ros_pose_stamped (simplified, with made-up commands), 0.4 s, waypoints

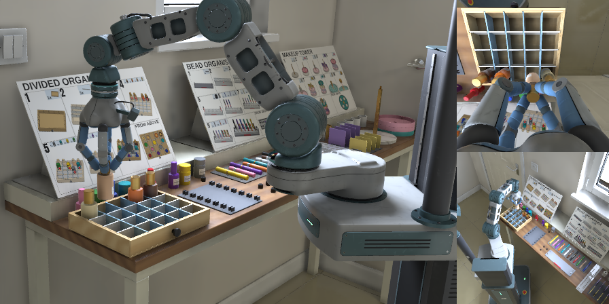R 616 -120 154, 0 0 -100, 100 -1 0, 18, tips 0 -18 157, 19 0 158, 0 19 157, -18 0 157. Base. Camera 512 1222 589, -13 -95 -29, -99 12 5
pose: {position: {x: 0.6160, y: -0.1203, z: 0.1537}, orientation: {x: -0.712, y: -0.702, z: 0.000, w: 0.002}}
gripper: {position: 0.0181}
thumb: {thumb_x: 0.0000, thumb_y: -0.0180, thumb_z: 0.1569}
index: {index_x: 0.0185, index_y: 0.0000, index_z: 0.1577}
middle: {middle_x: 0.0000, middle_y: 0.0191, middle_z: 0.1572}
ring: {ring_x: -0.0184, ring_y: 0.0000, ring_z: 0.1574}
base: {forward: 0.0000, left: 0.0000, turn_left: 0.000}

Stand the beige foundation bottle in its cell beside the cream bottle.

pose: {position: {x: 0.6167, y: -0.1198, z: 0.0991}, orientation: {x: -0.712, y: -0.702, z: -0.001, w: 0.001}}
gripper: {position: 0.0033}
thumb: {thumb_x: 0.0000, thumb_y: -0.0080, thumb_z: 0.1519}
index: {index_x: -0.0014, index_y: 0.0000, index_z: 0.1468}
middle: {middle_x: 0.0000, middle_y: 0.0012, middle_z: 0.1480}
ring: {ring_x: -0.0005, ring_y: 0.0000, ring_z: 0.1476}
